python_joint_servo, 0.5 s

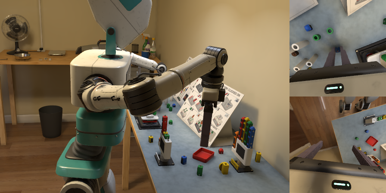R joints 119 55 -97 102 -70 103 -121, 430 -281 1117, 0 0 -100, 19 98 0, 128. L joints 88 101 -104 97 -92 75 -7, 293 588 868, -1 0 -100, -5 -100 0, 21. Torso joints 388. Base. Camera 242 -1217 1553, -2 95 -32, 100 4 5
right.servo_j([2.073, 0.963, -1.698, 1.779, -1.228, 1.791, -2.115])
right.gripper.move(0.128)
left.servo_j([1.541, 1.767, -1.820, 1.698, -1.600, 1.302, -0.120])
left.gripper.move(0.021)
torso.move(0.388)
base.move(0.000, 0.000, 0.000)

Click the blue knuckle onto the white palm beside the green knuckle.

right.servo_j([2.074, 0.963, -1.698, 1.778, -1.228, 1.791, -2.116])
left.servo_j([1.675, 1.813, -1.590, 1.820, -1.572, 1.658, -0.089])
left.gripper.move(0.000)
